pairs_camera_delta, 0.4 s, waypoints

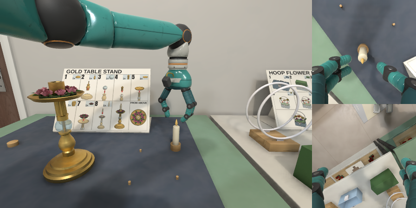R 420 -43 3, 2 96 29, -85 -13 50, 126, tips 0 -75 146, 12 74 147, -12 74 147. L 66 36 485, 0 96 26, -82 -15 55, 45, tips 0 32 145, 12 -30 147, -12 -30 147. Base. Camera 296, 0 -96 -26

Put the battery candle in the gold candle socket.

R: position x=+0 y=+0 z=+0 rotation rx=-0.5 ry=-0.1 rz=+0.5 middle middle_x=+0 middle_y=+0 middle_z=+0 | L: position x=+0 y=+59 z=+18 rotation rx=+0.1 ry=+0.4 rz=+0.0 grip=-6 thumb thumb_x=+0 thumb_y=-3 thumb_z=+0 index index_x=+0 index_y=+3 index_z=+0 middle middle_x=+0 middle_y=+2 middle_z=+0 | base forward=+0 left=+0 turn_left=+0.0
